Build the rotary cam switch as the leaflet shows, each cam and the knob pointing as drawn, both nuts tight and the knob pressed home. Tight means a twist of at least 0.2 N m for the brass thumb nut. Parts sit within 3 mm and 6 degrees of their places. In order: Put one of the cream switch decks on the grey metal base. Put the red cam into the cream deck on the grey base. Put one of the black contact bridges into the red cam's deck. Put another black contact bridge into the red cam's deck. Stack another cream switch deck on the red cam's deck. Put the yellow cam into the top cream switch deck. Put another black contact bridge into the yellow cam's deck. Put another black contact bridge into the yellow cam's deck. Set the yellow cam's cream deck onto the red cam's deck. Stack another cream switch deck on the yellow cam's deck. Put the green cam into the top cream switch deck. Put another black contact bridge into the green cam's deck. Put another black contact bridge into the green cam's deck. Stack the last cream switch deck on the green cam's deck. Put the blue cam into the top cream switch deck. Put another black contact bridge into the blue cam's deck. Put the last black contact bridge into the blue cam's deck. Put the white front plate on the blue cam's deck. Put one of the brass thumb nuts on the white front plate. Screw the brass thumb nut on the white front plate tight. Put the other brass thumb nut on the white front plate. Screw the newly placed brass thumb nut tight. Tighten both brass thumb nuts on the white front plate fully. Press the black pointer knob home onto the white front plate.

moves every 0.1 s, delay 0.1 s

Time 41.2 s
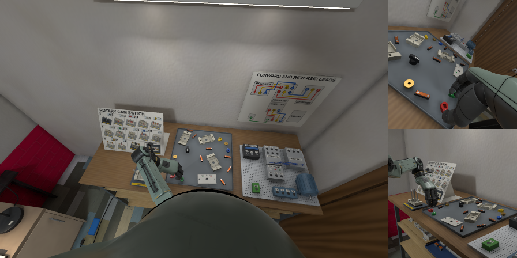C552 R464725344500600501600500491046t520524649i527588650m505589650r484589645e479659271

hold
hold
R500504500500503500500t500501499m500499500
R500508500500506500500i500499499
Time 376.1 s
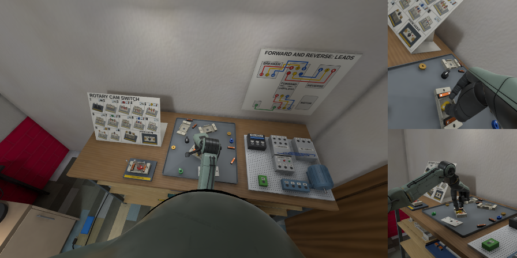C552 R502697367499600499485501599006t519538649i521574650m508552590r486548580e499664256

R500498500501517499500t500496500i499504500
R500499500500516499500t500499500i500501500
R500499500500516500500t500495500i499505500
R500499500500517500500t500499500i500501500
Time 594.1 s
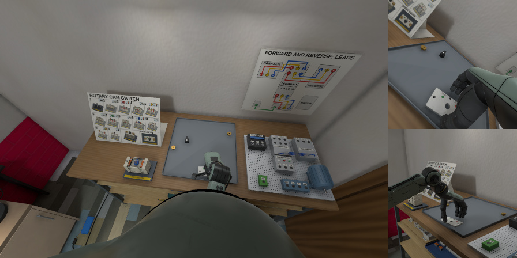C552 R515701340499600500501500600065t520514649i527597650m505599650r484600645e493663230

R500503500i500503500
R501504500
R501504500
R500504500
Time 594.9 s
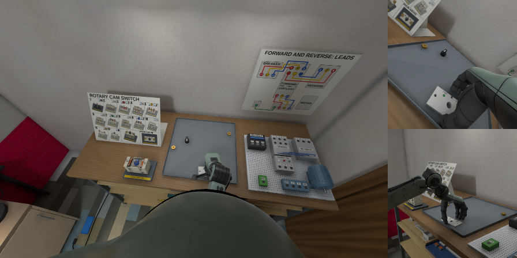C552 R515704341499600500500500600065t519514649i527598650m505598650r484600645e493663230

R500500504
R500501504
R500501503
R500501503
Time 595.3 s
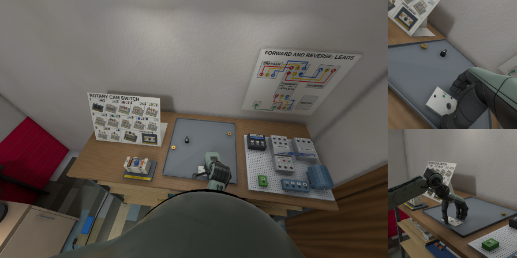C552 R515704342499600500500500600067t519513649i527598650m505598650r484600645e493663231

R500502502
Rt500502500
Rt500503500
hold
Rt500504500
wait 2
R500501500t500504500
R500500499t501505500
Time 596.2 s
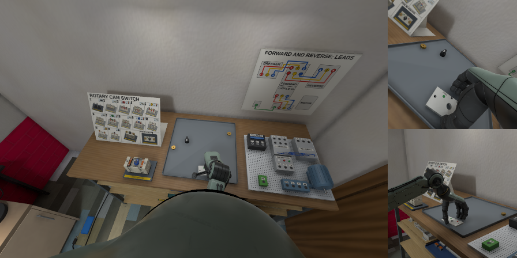C552 R515704343499600499500501600067t519512649i527598650m505598650r484600645e493663232

R500500498
R500501497
hold
R500501499
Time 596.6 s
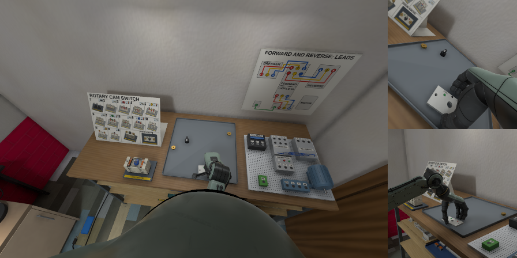C552 R515704342499600500500500600064t520516649i527598650m505598650r484600645e493663231

Rt500501500
Rt499500500
hold
Rt500499500
Rt500499500
Rt500499500
Rt500501500i500498500m500498500r500498500
Rt500503500m500499500r500497500
Rt500507500i500496500m500498500r500494500
Rt501511499i500495500m500498500r500494500
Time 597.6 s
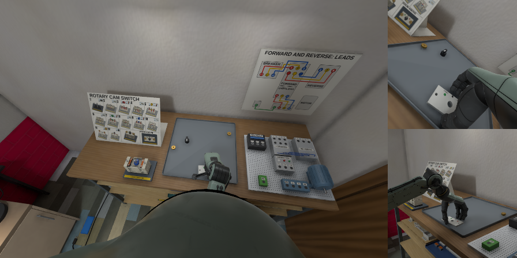C552 R515704341499600500500500600063t520515649i527597650m505597650r484598645e493663231

Rt501512499i500494500m500497500r500496500
R500499499t500508499i500497500
Rt500508499i500493499m500495499r500496500
Rt500505499r500495500
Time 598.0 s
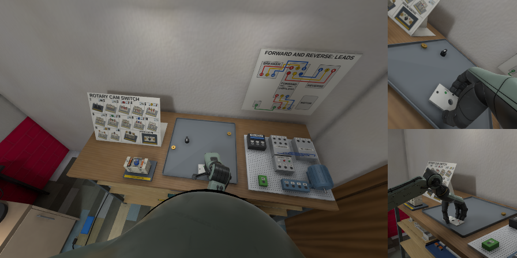C552 R515704341499600500500500600051t520524648i527594650m505595650r484593645e493663230

Rt500502500i500494500m500497500
Ri500495500
Ri500496500
hold
Rt500503500
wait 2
Rt500501500i500498500m500499500
R500501499t500500499i500499500
R501499500t500499500i500501500m500501500
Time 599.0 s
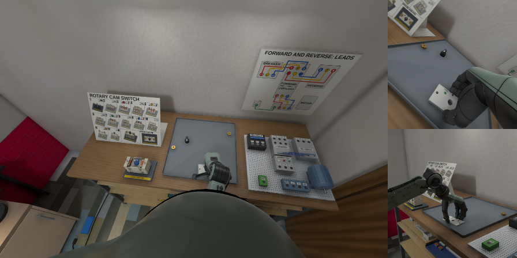C552 R515704341499600500500500600049t520525648i527592650m505593650r484588645e493663230

R501497500i500499500m500500499
R501494501i500501500m500501500r500501500
R501493501t500497500m500502500r500504500
R501494501t500493501i500505500m500505501r500509500
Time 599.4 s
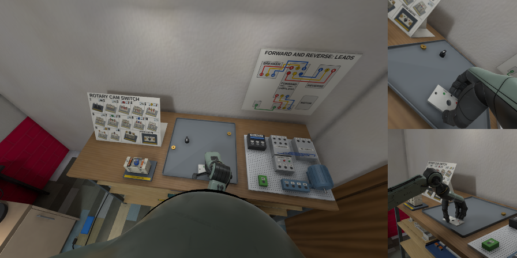C552 R516702342499600500500500600051t520523648i527593650m505593650r484589646e493663231

R501497501t500489500i500508500m500508500r500511500
Rt500488500i500510500m500510500r500512500
R500500500t500488500i500511500m500511500r500511500
Rt500490500i500509500m500509500r500510500
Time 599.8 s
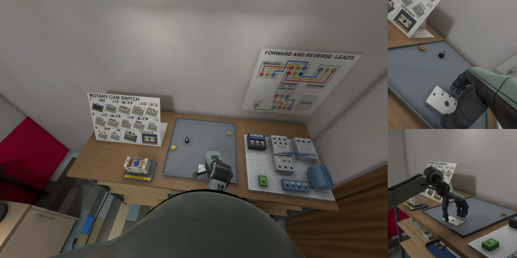C552 R516701342499600500500500600075t520510649i527604650m505604650r484603646e493663232

Ri500505500m500505500r500506500
Rm500501500
hold
Rt500497500i499503500m500493499r500499500
Rt500493500i497508500m500473489r500481496
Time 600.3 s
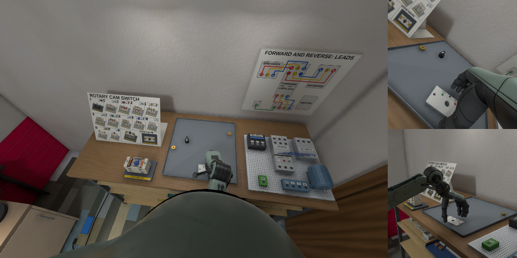C552 R516701342499600500500500600086t520504649i527609650m505609650r484609646e493663232

Rt500487500i494513499m502450464r501451476
Rt500486499i494512498m503453447r502443447
Ri495508498r502462442
Rr502487464
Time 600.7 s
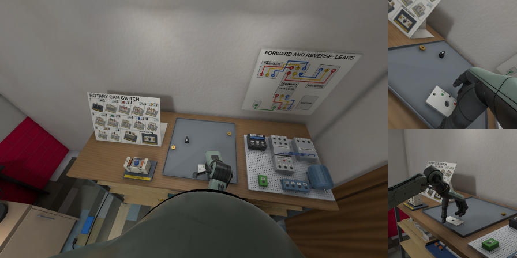C552 R516701342499600500500500600081t519491649i522622649m507560616r485561621e493663232

Rm500498492r501498488
Rm500500494r500500494
Rt500501501i500498501
Rt500504501i500495501r500501496
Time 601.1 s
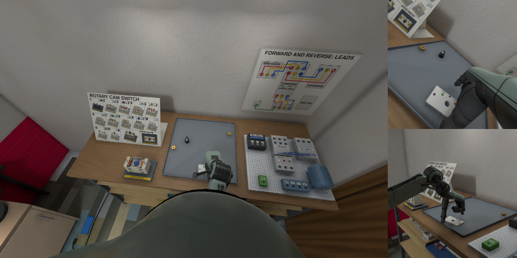C552 R516701342499600500500500600082t519487648i519625648m508552592r487548584e493663232

Rt500508501i500492501
Rt500511501i500491501
Rt500510500i500490500
Ri500490500
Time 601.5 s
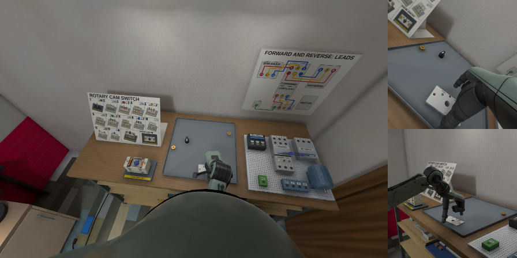C552 R516701342499600500500500600069t519496649i519615650m508552589r487548580e493663232

Rt500504499i500489500
Rt500503498i500490496
Rt500506500i500489491
Rt500508499i500494493
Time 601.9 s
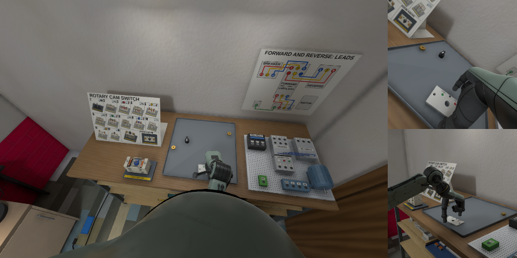C552 R516701342499600500500500600056t520502649i520603649m508552589r487548580e493663232

Rt500509496i501496492
Rt501511488i501498495
Rt501507496i500497497
Rt500504504i501494498m500500497r500500498
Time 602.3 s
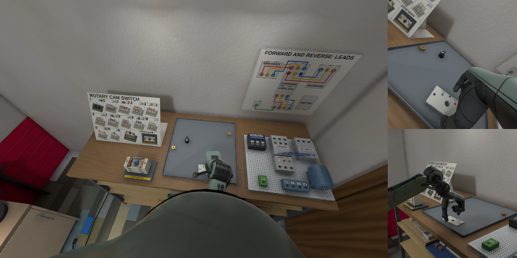C552 R516701342499600500500500600040t520514645i520594638m508552589r487548580e493663232

Rt500498502i500500499m499500500r500500501
Rt500502493i500501500m500500501r500500501
Rt499504495i500499500m500500501r500500499
Rt499509497i501492498m500500496r500500496
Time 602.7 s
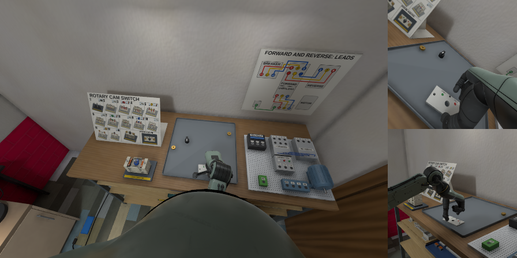C552 R516701342499600500500500600036t521517643i521592637m508552589r487548580e493663232

Rt499498498i500502500m500500501r500499500
Rt500498499i500502500m500500501r500500502
R500502500t500495497i499506501m500500503
R500504500t500498497
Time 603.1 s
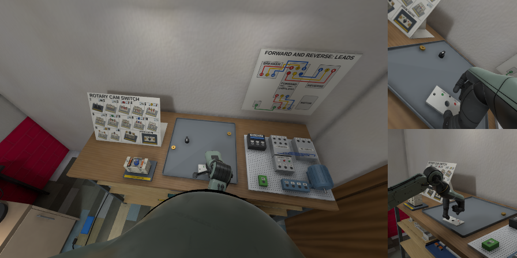C552 R516701342499600500500500600033t520520639i521592637m508552589r487548579e493663232

R500506500
R500507500
R500507500
R500505500
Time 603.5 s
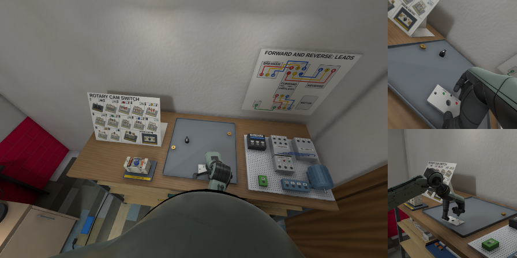C552 R516704342499600500500500600036t520518636i520594637m508552590r487548580e493663231

hold
hold
R500500500
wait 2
R500502500500501500500
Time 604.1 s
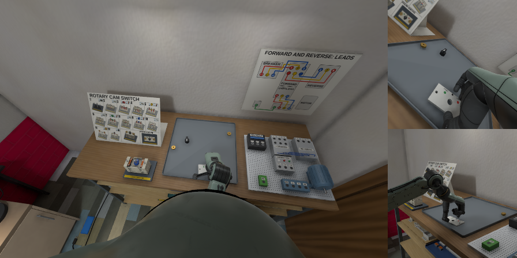C552 R516705342499600500500500600036t520518636i520594637m508552590r487548580e493663231

R499504500
R499505501500501500500
R500504501
R500503501
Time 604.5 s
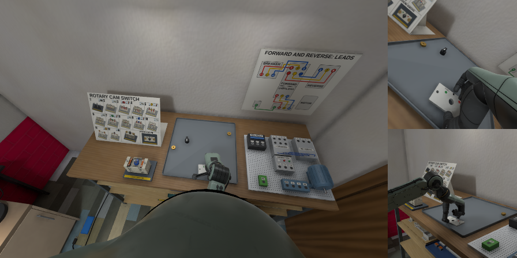C552 R516707342499600500501500600036t520518636i520594637m508552590r487548580e493663231

R500502503
R500501504
R500500505
R500500506
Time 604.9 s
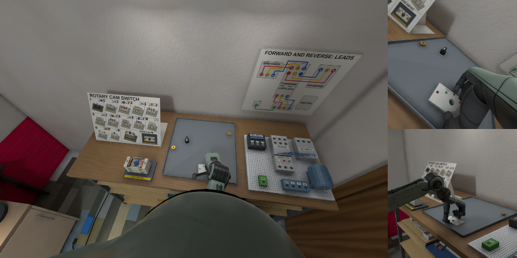C552 R516707343499600500501500600036t520518636i520594637m508552590r487548580e493663232

R500500506t500501500
R500500505
R500500504
Rt501501500
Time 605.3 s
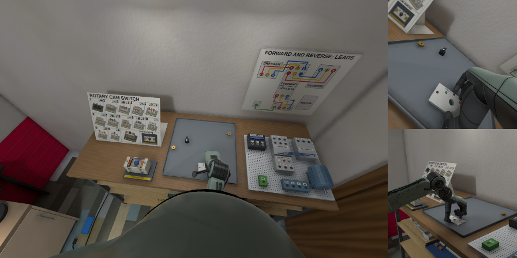C552 R516707346499600500501500600036t520518636i520594637m508552590r487548580e494664234

hold
R500500499
R500500497
hold
hold
